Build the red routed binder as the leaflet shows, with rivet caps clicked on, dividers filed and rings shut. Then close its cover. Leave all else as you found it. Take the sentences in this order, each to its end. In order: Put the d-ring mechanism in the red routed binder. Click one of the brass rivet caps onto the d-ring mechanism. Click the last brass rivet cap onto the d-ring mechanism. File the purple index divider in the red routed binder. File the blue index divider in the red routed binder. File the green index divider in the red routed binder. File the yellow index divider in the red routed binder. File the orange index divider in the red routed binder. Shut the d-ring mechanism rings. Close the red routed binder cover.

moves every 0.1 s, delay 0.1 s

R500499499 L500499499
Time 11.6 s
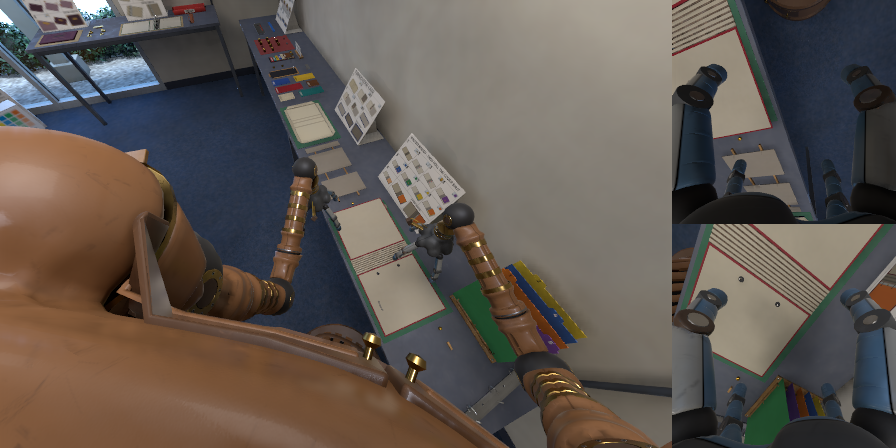C559 R587712338495600503598504518195t500390679i609500679m500609679r391500679e620658237 L483712384511599501436507424195t500610679i610500679m500390679r390500679e456675286 E524559

E490501
E465502
E435503
E416504
E418504
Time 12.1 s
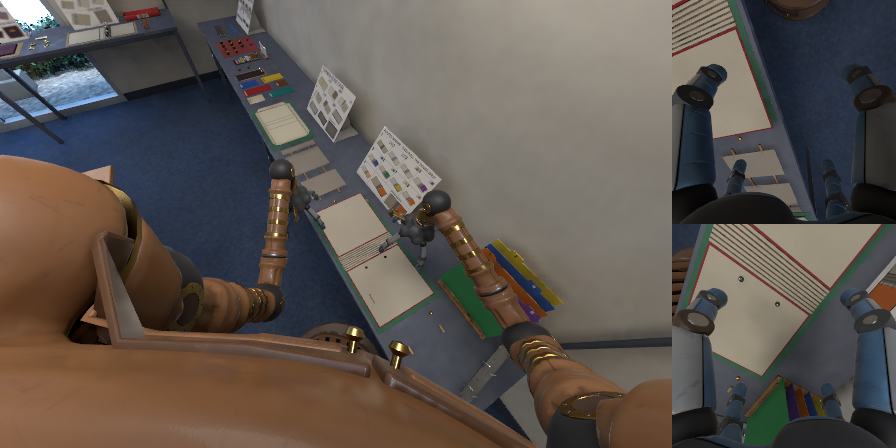C560 R561711354495600502592504540195t500390679i609500679m500609679r391500679e615657263 L450712376510599503454507411195t500610679i610500679m500390679r390500679e444675275 E512560

E442503
hold
hold
hold
hold
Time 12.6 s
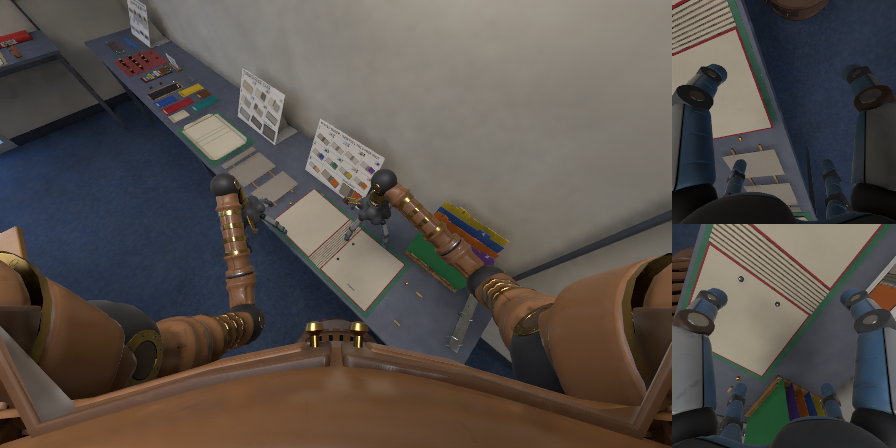C561 R535711364494600501582504557195t500390679i609500679m500609679r391500679e606657285 L421711363510599505473507404195t500610679i610500679m500390679r390500679e437675263 E500560

hold
hold
R500500484
R501500469
R501499464e505508474
R500499468e506505480
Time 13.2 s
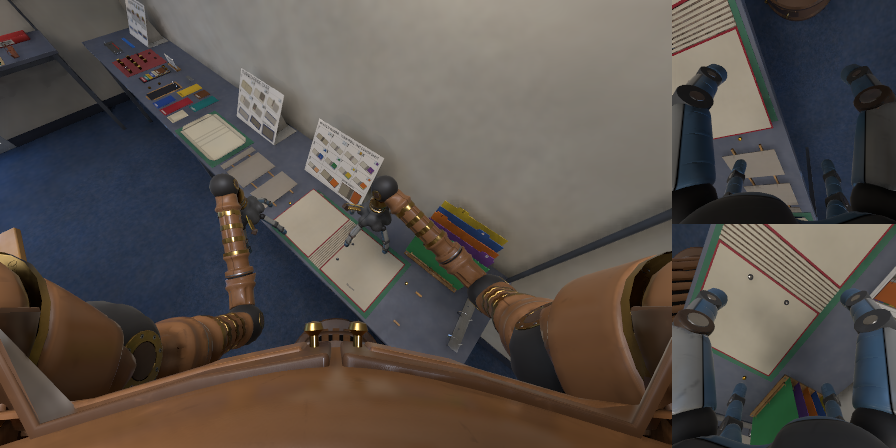C561 R535711354494600501582504557195t500390679i609500679m500609679r391500679e608661276 L421711363510599505473507404195t500610679i610500679m500390679r390500679e437675263 E500560

R500500481
R501500494
hold
hold
hold
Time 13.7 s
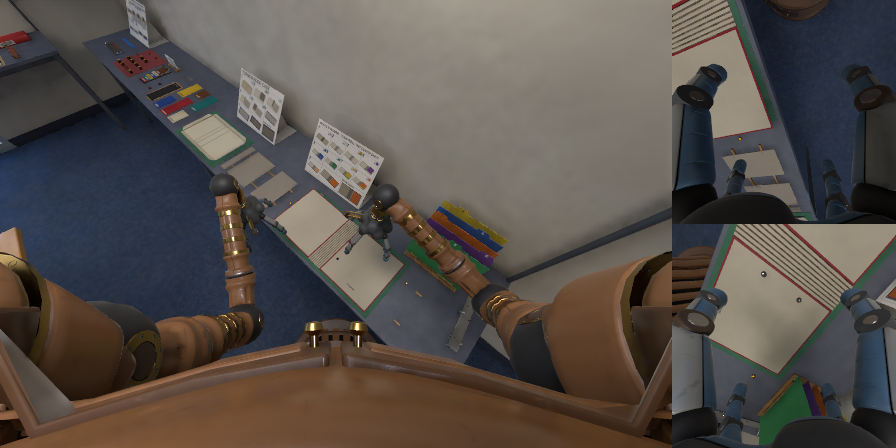C561 R535711349494600501582504557195t500390679i609500679m500609679r391500679e608661273 L421712363510599505473507404195t500610679i610500679m500390679r390500679e437675263 E500560

hold
R500499497
R500499496
hold
hold
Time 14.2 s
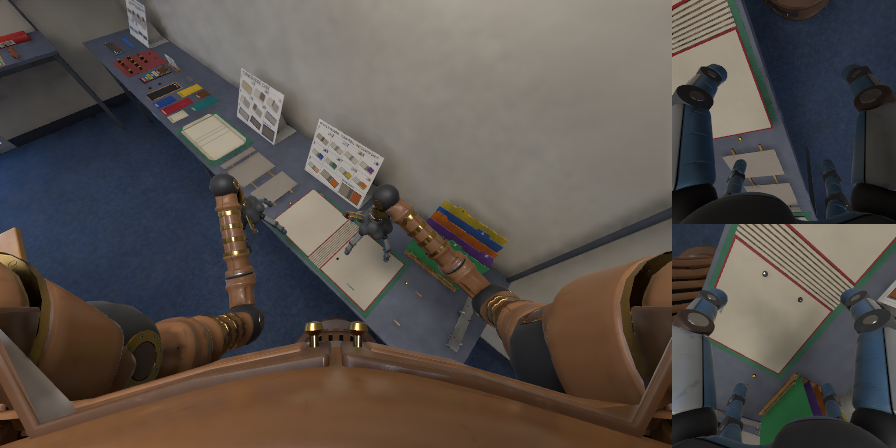C561 R535711349494600501582504557195t500390679i609500679m500609679r391500679e608661273 L421711363510599505473507404195t500610679i610500679m500390679r390500679e436675263 E500560

hold
B500501496
B501504486
B501508474
R500499499 L499500499 B501512464
B502515454
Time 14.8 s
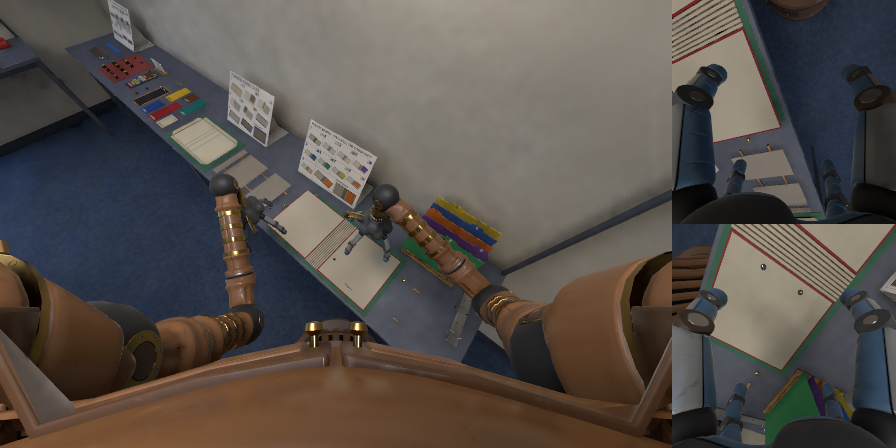C561 R535711349494600501582504557195t500390679i609500679m500609679r391500679e608661273 L421711363510599505473507404195t500610679i610500679m500390679r390500679e436675263 E500560

B503518445
B504520438
B504522432
B504523427
B504524425
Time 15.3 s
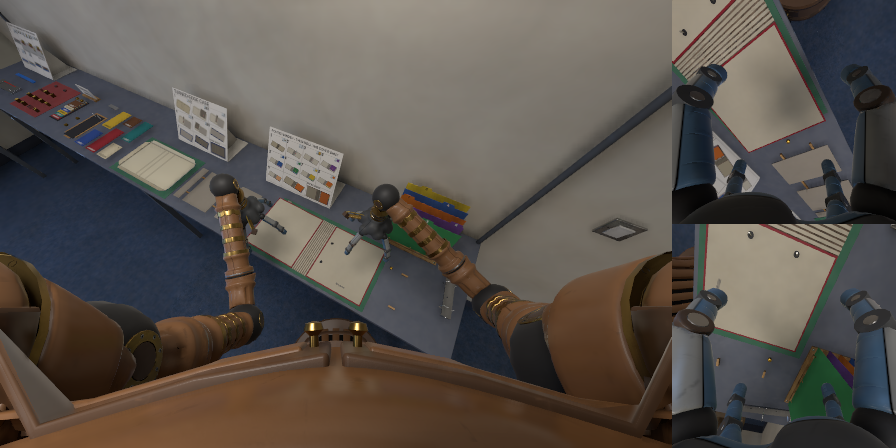C561 R535711349494600501582504557195t500390679i609500679m500609679r391500679e609661273 L421712363510599505473507404195t500610679i610500679m500390679r390500679e437675263 E500560

B505524424
B504524425
B504523428
B504522432
B504520438
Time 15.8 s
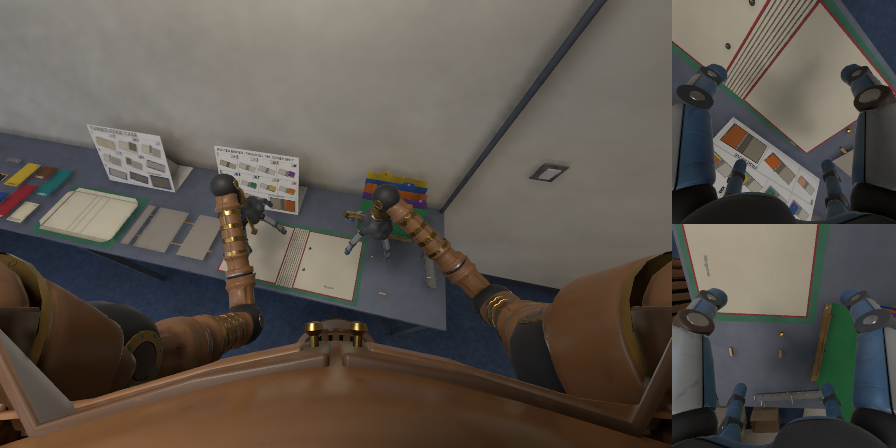C561 R535711349494600501582504557195t500390679i609500679m500609679r391500679e609661273 L421712363510599505473507404195t500610679i610500679m500390679r390500679e437675263 E500560

B503517446
B502514455
B501511465
B501508476
B501504487
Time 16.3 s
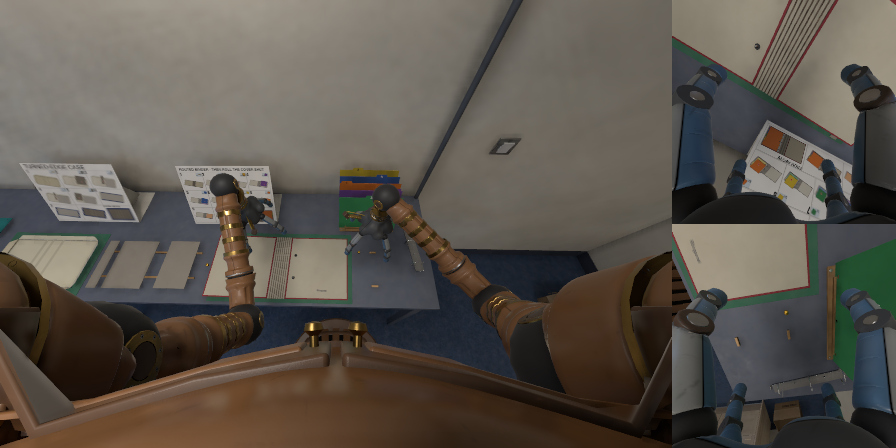C561 R535711349494600501582504557195t500390679i609500679m500609679r391500679e609661273 L421712363509599505473507404195t500610679i610500679m500390679r390500679e437675263 E500560

hold
hold
hold
hold
hold
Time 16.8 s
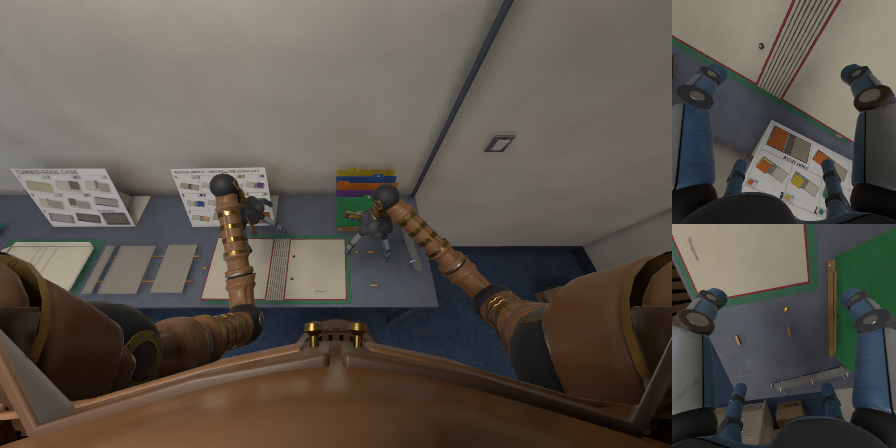C561 R535711349494600501582504557195t500390679i609500679m500609679r391500679e608661273 L421711363510599505473507404195t500610679i610500679m500390679r390500679e436675263 E500560

R510503501501492500500t500503500i498500500m500498500r502500500 L490499490503497497500t500497500i497500500m500503500r503500500
R520508504502484500500t500508500i493500500m500493500r507500500 L481500482506493495500t500492500i492500500m500508500r508500500
R524508505502481500500t500512500i488500500m500488500r512500500 L479500478507492494500t500488500i488500500m500512500r512500500
R523507505501481500500t500510500i489500500m500489500r511500500 L479500478507492494500t500489500i489500500m500511500r511500500
R523507505501482500500t500508500i489500500m500489500r511500500 L479501479507492494500t500492500i489500500m500511500r511500500
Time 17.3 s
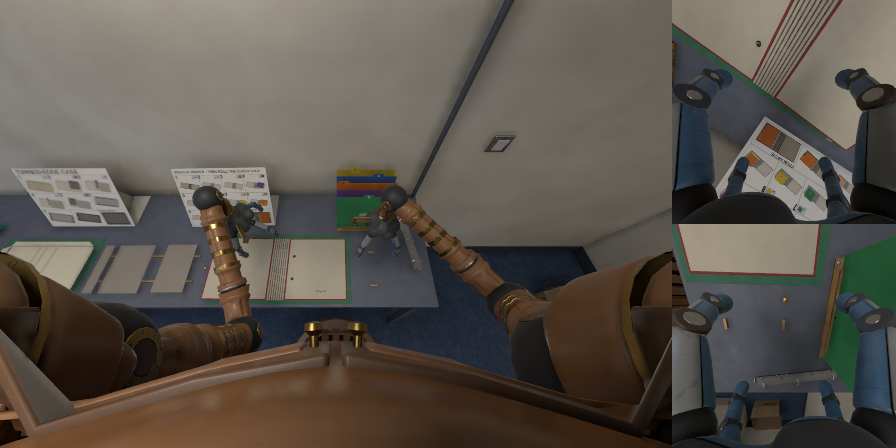C561 R545715351495600502563502577177t500402679i598500679m500598679r402500679e619655274 L412711355517597516485519403176t500598679i598500679m500402679r402500679e437676252 E500560

R523507505501482500500t500505500i489500500m500489500r511500500 L478501481507493494500t500495500i489500500m500511500r511500500
R523506506501482500500t500505500i489500500m500489500r511500500e522482507 L477501481507493494500t500496500i489500500m500511500r511500500
R522506506500482500500t500506500i489500500m500489500r511500500e521481508 L477501480506492494500t500494500i489500500m500511500r511500500
R523505505500482499500t500507500i489500500m500489500r511500500 L478501480506492494500t500493500i489500500m500511500r511500500
R523505505501482499500t500508500i489500500m500489500r511500500 L479501480507492494500t500492500i489500500m500511500r511500500
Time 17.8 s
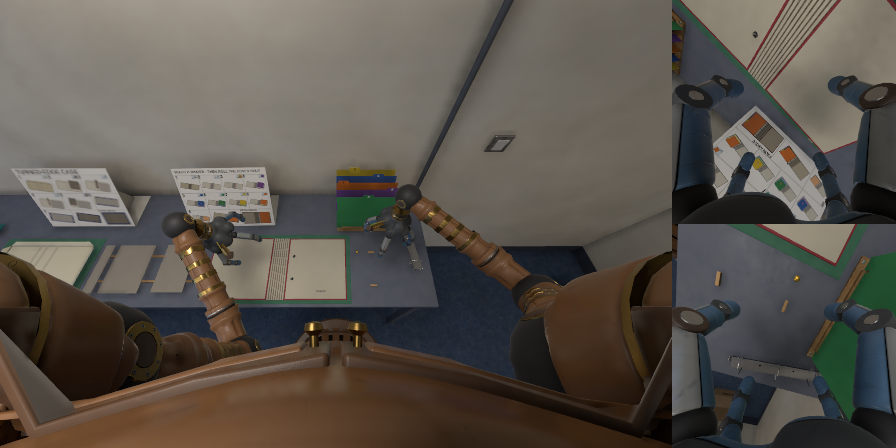C561 R558718355495600501532501595151t500411679i582500679m500582679r418500679e630646276 L400712345524592531502531405151t500589679i582500679m500418679r418500679e439677240 E500560

R523505505501482499500t500508500i489500500m500489500r511500500 L480502480507492494500t500491500i488500500m500512500r512500500
R522504505500482499500t500509500i489500500m500489500r511500500 L479502480507492494500t500491500i488500500m500512500r512500500
R522504505500482499500t500509500i489500500m500489500r511500500 L479502480507493494500t500491500i488500500m500512500r512500500
R522504505500481500500t500509500i488500500m500488500r512500500 L479501481507493494500t500491500i488500500m500512500r512500500
R523504505500482500500t500509500i488500500m500488500r512500500 L479501480507492494500t500491500i488500500m500512500r512500500
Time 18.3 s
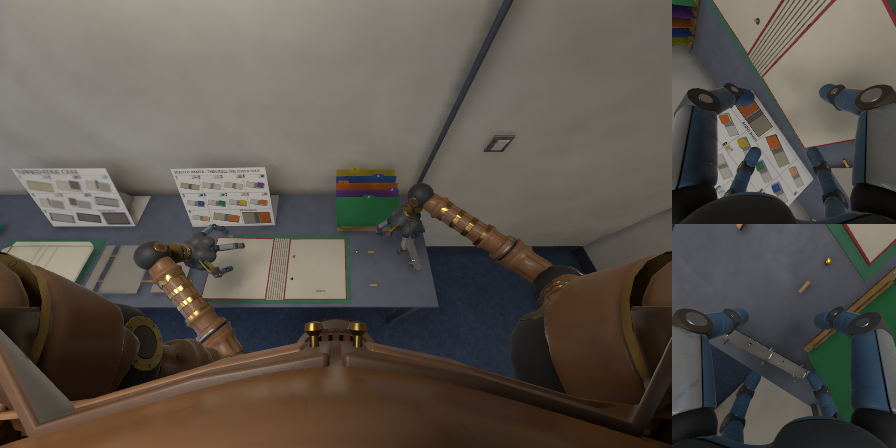C561 R570722358496600500496500600122t500425679i566500679m500566679r434500679e639637279 L389713336529584547520542412120t500575679i565500679m500435679r435500679e442676232 E500560

R522504505501482499500t500510500i488500500m500488500r512500500e512482507 L479501480507492494500t500490500i488500500m500512500r512500500
R522505505501482499500t500511500i488500500m500487500r513500500 L479501480507492494500t500488500i488500500m500512500r512500500
R522505505500482499500t500512500i487500500m500487500r513500500 L479502480506492494500t500488500i487500500m500513500r513500500
R521505504500482499500t500512500i487500500m500487500r513500500 L479502480506493494500t500488500i487500500m500513500r513500500
R521505503501482499500t500513500i487500500m500487500r513500500 L481501481506493494500t500487500i487500500m500513500r513500500
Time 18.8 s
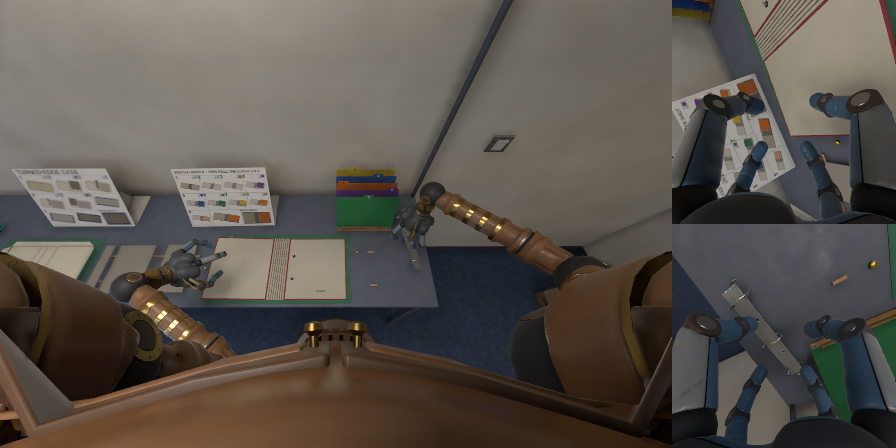C561 R583725362498600499461500592086t500442679i548500679m500548679r452500679e645628281 L377713326530573561538549422085t500558679i547500679m500453679r453500679e444676229 E500560

R520506503501482500500t500513500i487500500m500487500r513500500 L488500488504495496500t500487500i488500500m500512500r512500500
R519506503500481500500t500513499i487500499m500487499r513500499 Lt500487500i494500500m500506500r506500500
R517507503500481499500t500513499i487500499m500487499r513500499 Lt500487500i495500500m500505500r505500500
R514508503501482499500t500513500i494500500m500494500r506500500e504488508 Lt500497499i494500498m500506498r506500498
R512510503501482499500t500511500i495500500m500495500r505500500 Lt500489495i481500492m500519492r519500492
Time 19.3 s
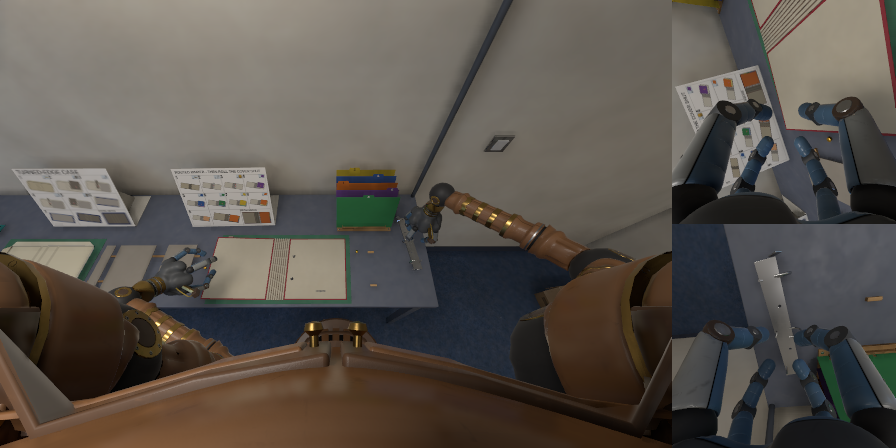C561 R593729364499600500431500572048t500462679i530500679m500530679r470500679e648621284 L374713323530570565543550425055t500539679i535500679m500465679r465500679e444676228 E500560

R509511502501483499500t500511500i497500500 Lt500496500i499500500m500501500r501500500
R505517500500490499500t500505497i488500495m500487495r513500495 Lt500491498i492500497m500508497r508500497
R501521499t500501500i498500500m500499500r501500500 Lt500504503i510500504m500490504r490500504
R499515499t500502500i497500499m500497499r503500499 Lt500501500i504500501m500496501r496500501
Rt500512496i487500493m500487493r513500493 Lt500502502i508500503m500492503r492500503
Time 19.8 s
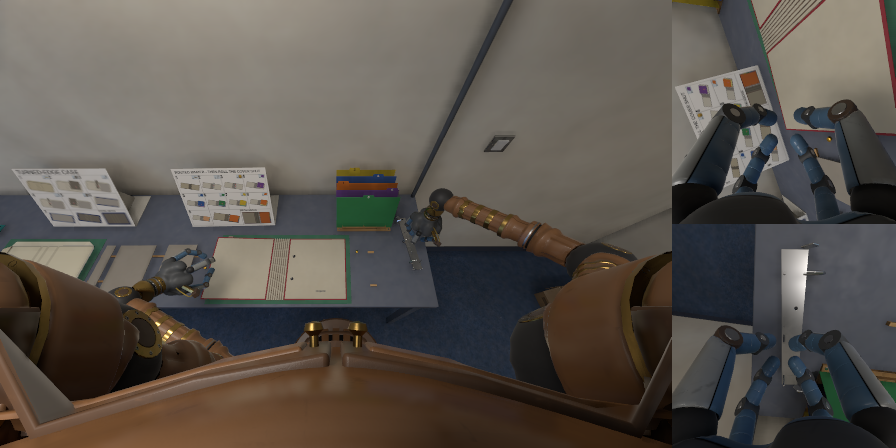C561 R596739364500600499420501560034t500470678i524500678m500524678r476500678e646622286 L375713323530570565543550425047t500536678i531500678m500469678r469500678e444676228 E500560

Rt500500501i503500501m500503501r497500501
Rt500499501
Rt500495503
hold
R499499500
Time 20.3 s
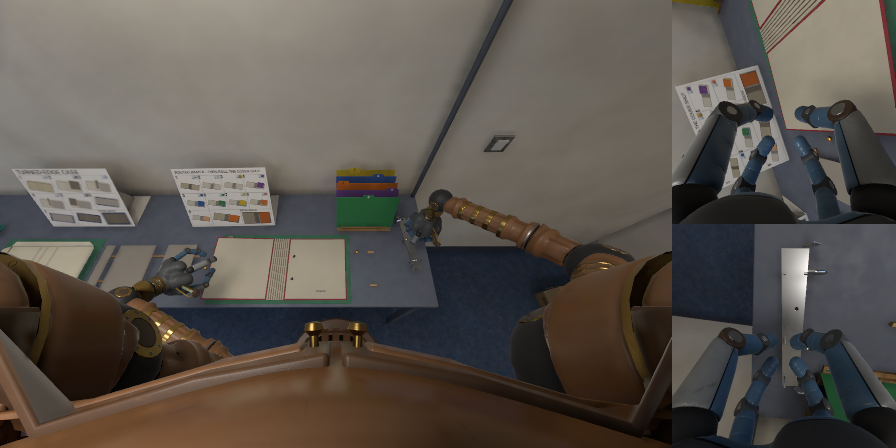C561 R596739365500600500420501560034t500473679i527500678m500526678r473500678e646622286 L375713323530570565543550425050t500535679i535500679m500465679r465500679e444676228 E500560

hold
R499499500
hold
R499499499
hold
R499504499
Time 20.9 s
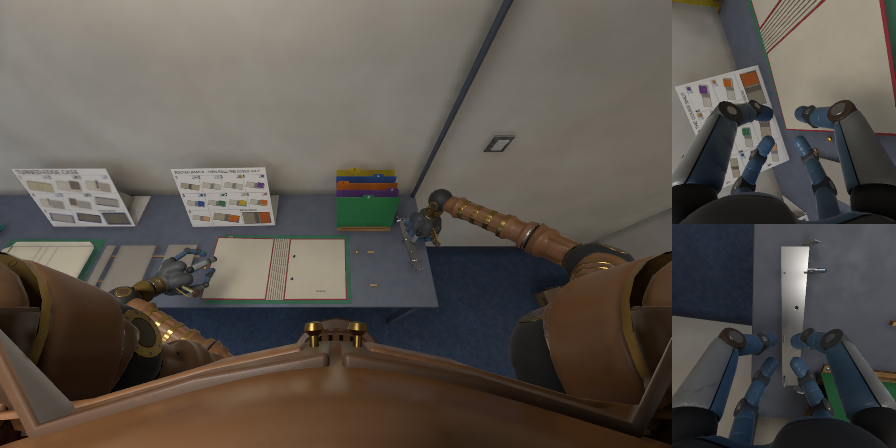C561 R596739365500600500420501560035t500473679i527500679m500527679r473500679e646623286 L375713323530570565543550425050t500535679i535500679m500465679r465500679e444676228 E500560

R499513499501500501500
R499518499t500502499i498500499m500498499r502500499
R500515498t500505498i493500497m500493497r507500497
R499512499t500502499i498500499m500498499r502500499
R499511499t500506497i491500496m500491496r509500496
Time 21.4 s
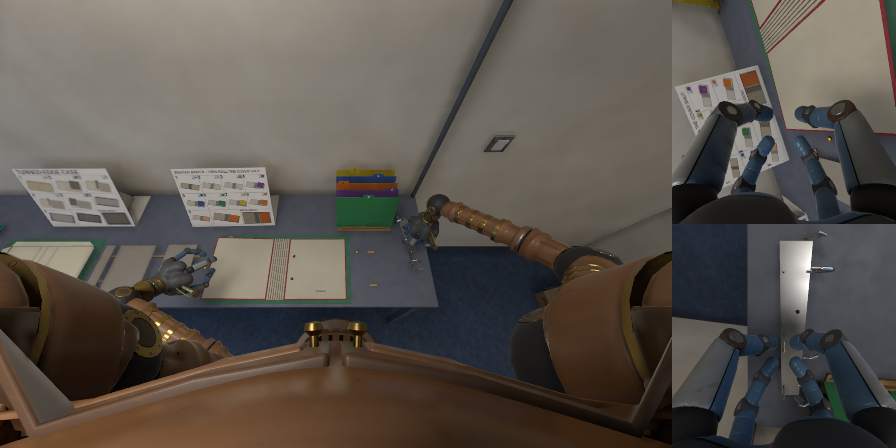C561 R595747365499600500420499560027t500476677i523500677m500523677r477500677e643627286 L375713323530570565543550425050t500535679i535500679m500465679r465500679e444676228 E500560

R499508499t500511495i485500492m500485492r515500492
Rt500514493i480500489m500480489r520500489
Rt500495504i508500505m500508505r492500505
R499499498t500494504i507500505m500507505r493500505
Rt500499501i501500501m500501502r499500501
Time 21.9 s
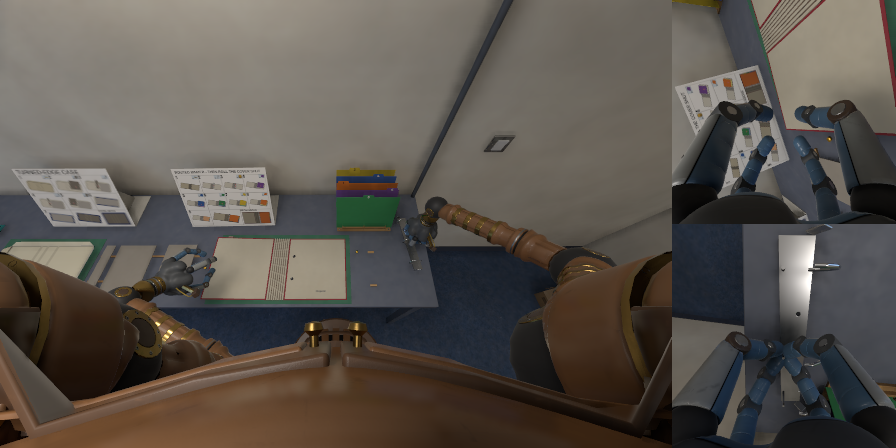C561 R595749365499600500420499560019t500480677i518500676m500518676r482500676e642628286 L375713323530570565543550425050t500535679i535500679m500465679r465500679e444676228 E500560

Rt500512494i484500491m500484491r517500491
Rt500499502i504500503m500504503r496500503
Rt500497504i506500506m500505506r494500506
Rt500497505i512500507m500512507r488500507
Rt500502502r493500503
